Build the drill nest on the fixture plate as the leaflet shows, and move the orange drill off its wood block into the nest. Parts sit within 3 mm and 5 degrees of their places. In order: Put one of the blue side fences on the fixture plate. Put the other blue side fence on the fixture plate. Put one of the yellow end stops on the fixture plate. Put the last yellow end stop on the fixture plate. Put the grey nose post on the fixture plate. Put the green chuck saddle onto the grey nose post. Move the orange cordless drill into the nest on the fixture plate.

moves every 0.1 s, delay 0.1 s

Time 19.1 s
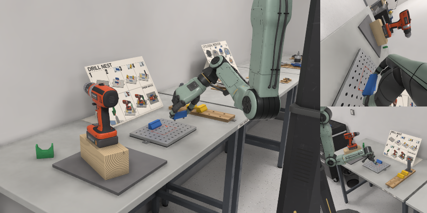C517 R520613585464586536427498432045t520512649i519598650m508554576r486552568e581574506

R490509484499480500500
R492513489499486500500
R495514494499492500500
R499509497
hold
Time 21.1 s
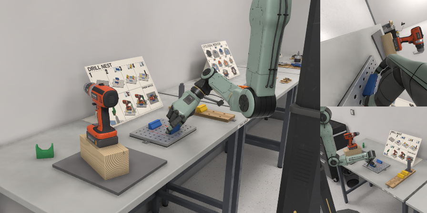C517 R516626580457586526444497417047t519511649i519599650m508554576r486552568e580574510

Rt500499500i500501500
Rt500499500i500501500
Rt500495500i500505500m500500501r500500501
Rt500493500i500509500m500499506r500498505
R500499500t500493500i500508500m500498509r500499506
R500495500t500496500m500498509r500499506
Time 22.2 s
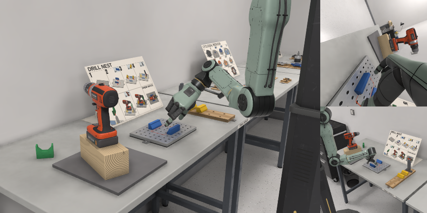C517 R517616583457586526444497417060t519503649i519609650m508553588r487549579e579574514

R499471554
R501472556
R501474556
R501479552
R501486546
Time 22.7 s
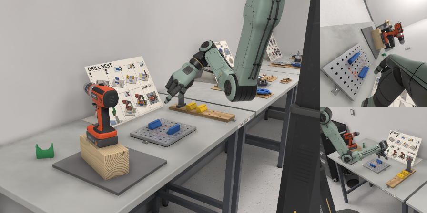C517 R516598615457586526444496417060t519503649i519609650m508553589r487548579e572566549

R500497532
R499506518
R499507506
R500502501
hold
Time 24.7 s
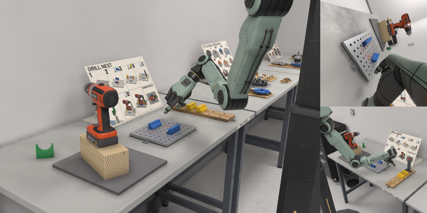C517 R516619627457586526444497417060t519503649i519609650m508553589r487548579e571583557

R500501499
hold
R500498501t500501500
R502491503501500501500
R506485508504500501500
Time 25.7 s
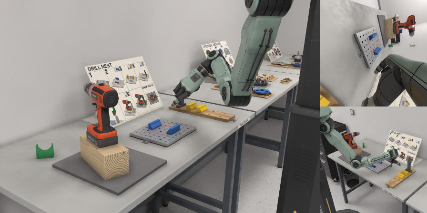C517 R527613643451577541444508417059t519503649i519609650m508553589r487548579e575580561

R521500532495500497500
R517500529492501496500
R514502525493501496500
R512505520493500497500
R511506517493500497500
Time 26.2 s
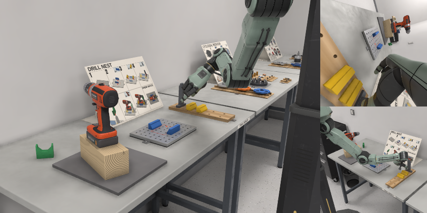C517 R538614659454582533445502417059t519503649i519609650m508553589r487548579e579567580

R510505515494501497500
R507509511496501497500
R504513506498500498500
R502509502499500499500
R501503500
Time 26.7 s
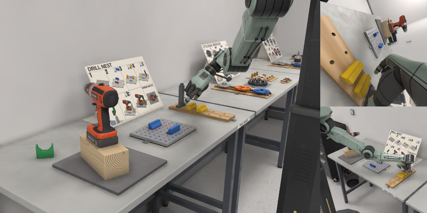C517 R542619665457586525445497417059t519503649i519609650m508553589r487548579e580553593

hold
hold
R499506500t500501500
R499512500t500505500i500496500
R500513500t500508500i501493500
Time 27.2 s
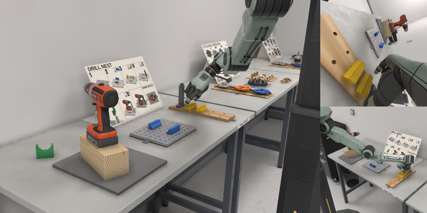C517 R542621665457587525444497417058t519504649i519609650m508553589r487548579e580552593

R501511500t500510500i501490500
R501507501t500511500i500490500
R500504501t500511500i500489500
R500502500t500499500i500499500
Rt501503500i501495500m500500498r500500498
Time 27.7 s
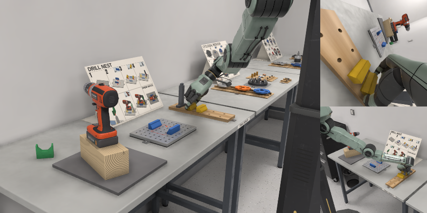C517 R542626665457587526444497417042t519514649i519598650m508553589r487548579e580549595

Rt501508499i501490499m500500496r500500496
Rt501511499i501489499
Rt501514499i501486499m500500496r500500496
R500499500t501514499m500500496r500500497
R500494500m500500496r500500497
R499487500m500500496r500501497
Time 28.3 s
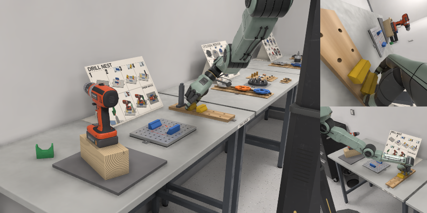C517 R542626665457587526444497417041t519515649i519597650m508553584r487548574e580549595

R498485497500503500500
R496487493500506500500m500500496r500501497
R496488490500506500500
R495490488500508500500t500514499m500501497r500501497
R493493485500510501500
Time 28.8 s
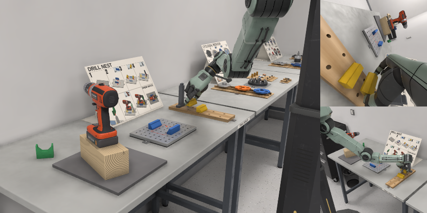C517 R541618662460587529438498422041t520515649i519597650m508553577r487550569e580562584

R491495482500511501500
R491495482500512501500r500502499
R490495479500514501500
R489497476500516500500
R488498473500518500500
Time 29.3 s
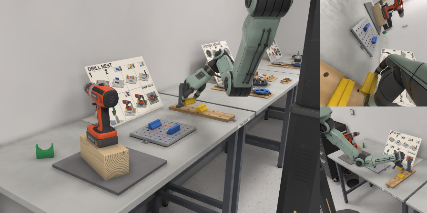C517 R536615653468587538420497439041t519515649i519597650m508554576r487552567e578578565

R487498471500519501500
R486497468500521501500
R484497466500523500500
R483498465500524500500
R483499465500524501500
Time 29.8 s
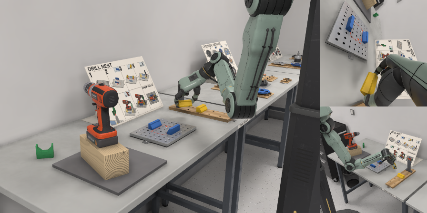C517 R530614638484587547404498472041t519515649i519597650m508554576r487552567e576589543

R483499465500525501500
R483498465500525500500
R483498466501524500500
R484498467501523500500
R486499468500522501500
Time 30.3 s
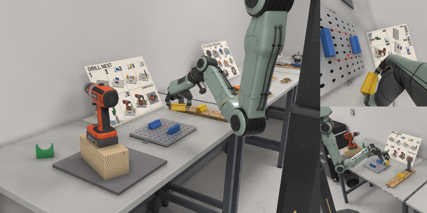C517 R522613620507587549402498519041t519515649i519597650m508554576r487552567e577594517

R487503471500521501500
R488507475500519500500
R491510482500514500500
R494513489500508500500
R497511495
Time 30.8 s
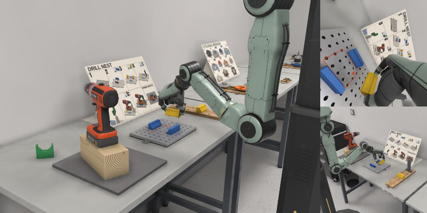C517 R515616604525587543416497554041t519515649i519597650m508554576r487552567e582594508

hold
R500501500
hold
hold
R501503499500501501500
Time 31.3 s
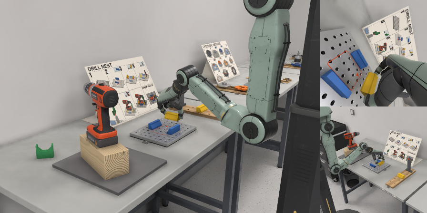C517 R515618604526587543417497555041t519515649i519597650m508554576r487552567e583594507

R502507499
R501510499
R500511500
R500510500
R500508500
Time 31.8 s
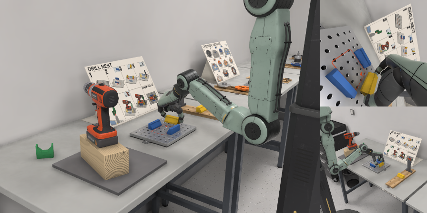C517 R515623604525587543417497556041t519515649i519597650m508554576r487552567e584594506

R500505499
hold
hold
hold
Rt501513499
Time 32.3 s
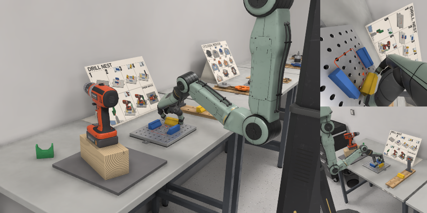C517 R515625603525587543417497556042t519515649i519596650m508554576r487552567e585594505

R500502500t501506500i501494500
R499504501t500499500i500500501
Ri500501500
R500501500
Rt500501500i500501499
Rt500499500i500502500
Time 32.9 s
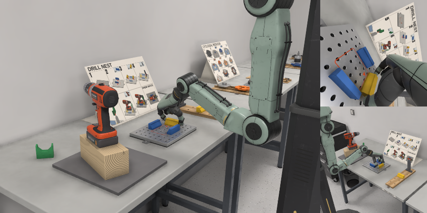C517 R515626604525587543417496556045t519512649i519598650m508554576r487552567e585594505

Rt500495500i500506500m500500501r500499501
R500499500t501491500i500508500m500499506r500498506
R500498500t501491500i500509500m500498509r500496508
R500495500t501495500m500499509r500497508
R501486500500501500500m500500507r500499506
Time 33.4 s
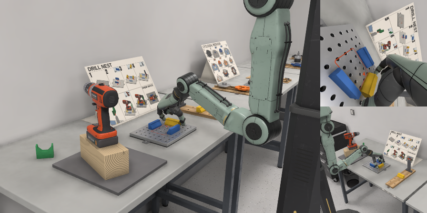C517 R515625603525587543417497556058t519504649i519608650m508552583r487549574e585594505

R503478503500502500500r500500504
R508477512498509502500r500500503
R513481522495517504500m500500501
R517487528494521504500
R520493530495523505500m500500501
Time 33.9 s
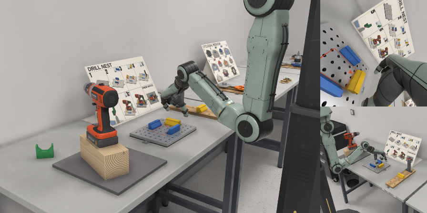C517 R520615610528590534428496570059t520503649i519609650m508552589r487548579e580594511

R520496530496523506500
R520498530496523506500
R520499531497524506500
R520499532497524506500
R521498532498523507500
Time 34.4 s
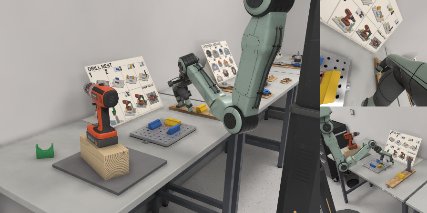C517 R531614626527595513467497594059t520503649i519609650m508552590r487548580e571593524

R520498531499523507500
R520498529500523507500
R520498529501523507500
R520498529501523507500
R520498530502523507500
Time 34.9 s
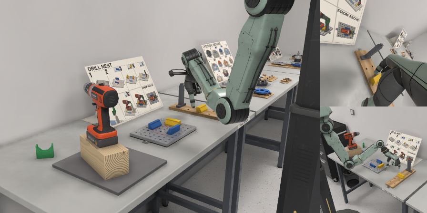C517 R543613644515599500515497599059t520503649i519609650m508552590r487548580e567589541

R521500529503523507500
R520502527503522506500
R517505523503520505500
R514508519503516505500
R509513513502511503500
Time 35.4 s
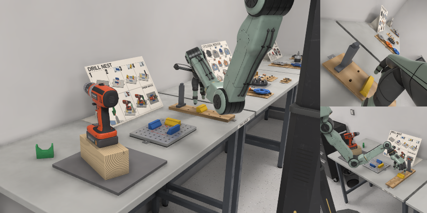C517 R552614657504600501550497586059t520503649i519609650m508552590r487548580e566585551

R505515506502506501500
R502509502
hold
R500500500
hold
R500501500t500501500
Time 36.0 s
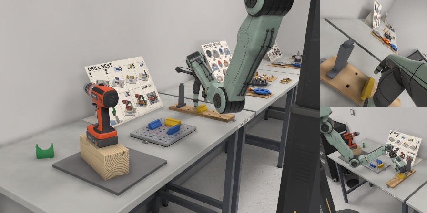C517 R555619660502600503557497582059t520503649i519609650m508552590r487548580e566584552

R500506499t500505500i500496500
R500512498t500508500i500493500
R500513498t500510500i500490500
R500511499t500511500i500489500
R500508500t500510500i500489500
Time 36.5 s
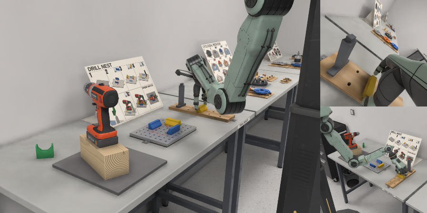C517 R555623659502600503557497582048t520510649i519602650m508552590r487548580e567585551

R500504500t500499500i501499500
R500502500t500504500i501496500m500500498r500501499
Rt500509499i501491499m500499496r500500496
Rt501512499i501489499
Rt501514499i501486499m500500496r500500496
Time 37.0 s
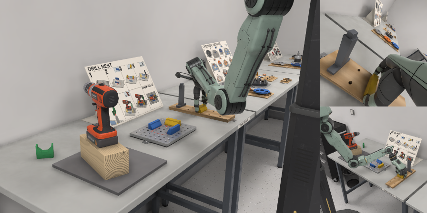C517 R555625659502600503557497582042t519514649i520597650m508552588r487549578e567585550

Rt501514499m500500496r500500497
R500499500m500500496r500500497
R500494500m500500496r500501497
R499487499500499500500m500500496r500501497
R494482491500495500500
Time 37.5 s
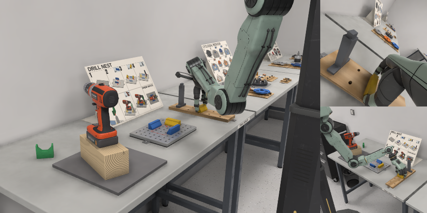C517 R555625659502600503557497582041t520515649i519596650m508552581r487549572e567585550

R487482481500491500500m500501497r500501497
R478485470500485500500
R472488460499479500500
R468491454499475500500m500501498r500502498
R466494451499474500500
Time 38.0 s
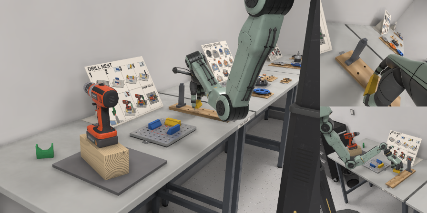C517 R545616647501600504537496593041t520515649i519596650m508553577r487550569e568589541

R466496451499474500500
R466497452499474501500
R466497452499474501500
R467498452499474501500
R467498453499474501500
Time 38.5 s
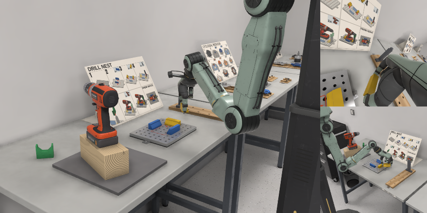C517 R524613617500600504483496599042t520515649i519596650m508554575r487552567e574594519

R467498453499474501500
R468499453499475500500
R469500454499476500500
R469500456498477501500
R470501458498478501500
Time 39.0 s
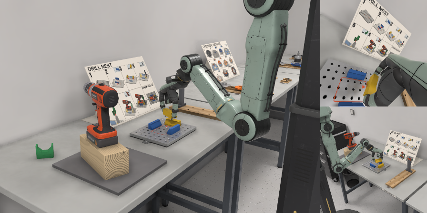C517 R508612594499600504444496583042t520515649i519596650m508554575r487552567e579594512

R473504463499480501500
R477508468499483501500
R484512478499488501500
R491513487499493501500
R497509495
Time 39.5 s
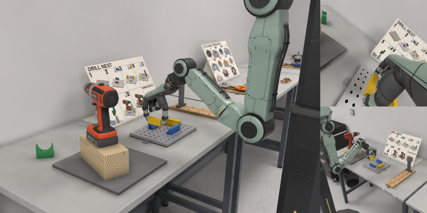C517 R495615575498600503420496559042t520515649i519596650m508554575r487552567e581594509

R499503499
R500500500499500500500
hold
hold
R500505499
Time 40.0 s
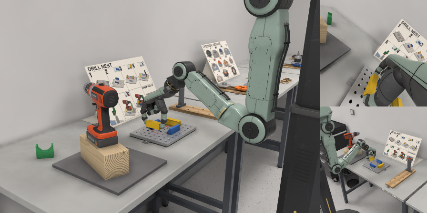C517 R494617573498600502418497557042t520515649i519596650m508554575r487552567e582594508

R501510498501499501500
R501513499
R501513500500500500500
R500510500
R500506500
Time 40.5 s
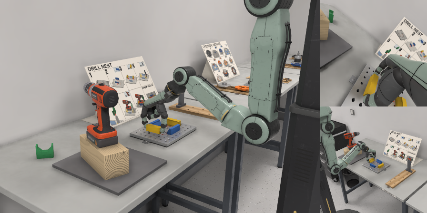C517 R494623573497600502418496557042t520515649i519596650m508554575r487552567e584594507

R500503500
hold
hold
R500502500t501511499i501490499
R500504499t500504500i500497500
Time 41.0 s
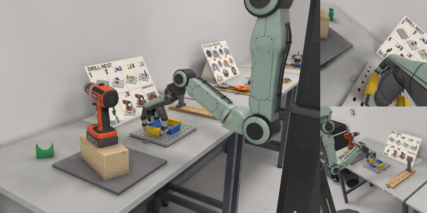C517 R494624573497600502418496557042t520515649i519596650m508554575r487552567e585594506

Rt500499500i500501500
hold
Rt500499500
Rt500499500i500501500
Rt500497500i500503500
Rt500493500i500507500m500499504r500498504
R500498500t500492500i500509500m500499507r500497507
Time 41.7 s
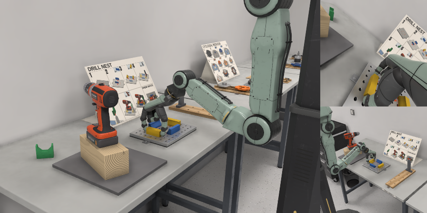C517 R494625573497600502418496557046t520512649i519600650m508554575r487552567e585594506

R500495501i500506500m500501508r500497509
R501486501m500500507r500499507
R502477504500502500500m500500507r500500505
R505471516500507500500m500499505r500500503
R509469531500513500500
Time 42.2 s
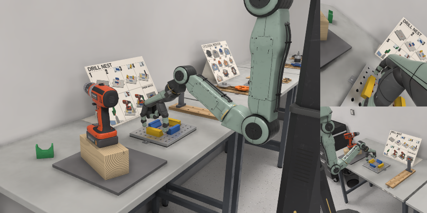C517 R495618574497600502419496559057t519504649i519608650m508553588r487549578e582594509

R513471544500519499500m500500501
R516475552500522499500r500500501
R518478554500524499500
R520480554500525499500
R520483554500524499500
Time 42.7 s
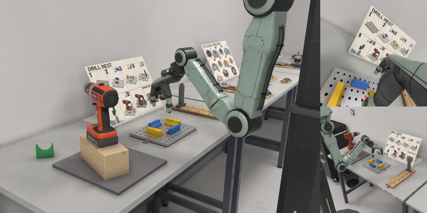C517 R502605597498600503444497582057t519504649i519608650m508553589r487549580e572594520

R519486555501524500500
R518485555501525499500
R517484555501525499500
R518483556501525499500
R519484556501525499500
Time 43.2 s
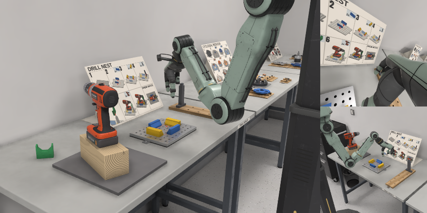C517 R514595630499600503491497600057t519504649i519608650m508553589r487549580e559586544

R518485556501525499500
R518486556501524499500
R517489555501523500500
R516494554501523500500
R515501548501521499500
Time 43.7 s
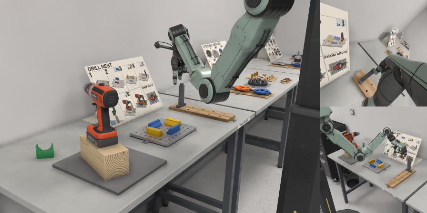C517 R524588658500600502532498595057t519504649i519608650m508553589r487549580e553575563

R513508540501518499500
R509513526502512500500
R504515512502505500500
R500510503
hold
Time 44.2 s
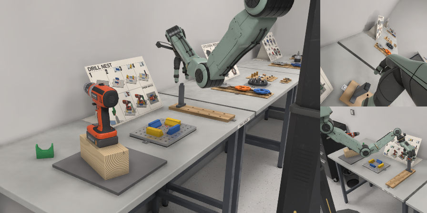C517 R530593676501600502557498582057t519504649i519608650m508553589r487549580e550566575

hold
hold
R500505501t500501500
R501509501t500505500i500496500
R501510501t500508500i500493500
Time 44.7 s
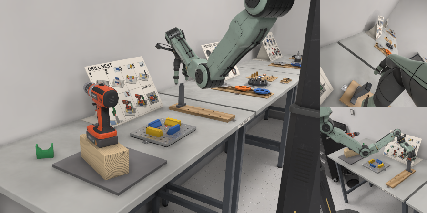C517 R530594676501600503556497582057t519504649i519608650m508553589r487549580e550566574

R500510501t500510500i501490500
R500510500t500511500i501489500
R500510500500501500500t500510500i500489500
R500509499t500510500i500489500
R500507499t500509500i500489500
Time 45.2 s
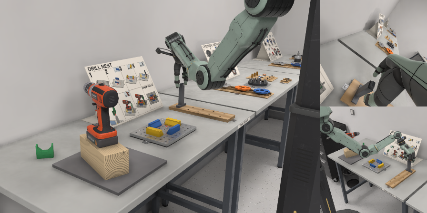C517 R530600677501600503557497582036t520518649i520593650m508553589r487549580e551567573

R500507500t500509500i501489500
R500506500t500510500i501489500
R500505500t500510500i501489500
R500503500t500511500i500494500
R500502500t500506500i500497500
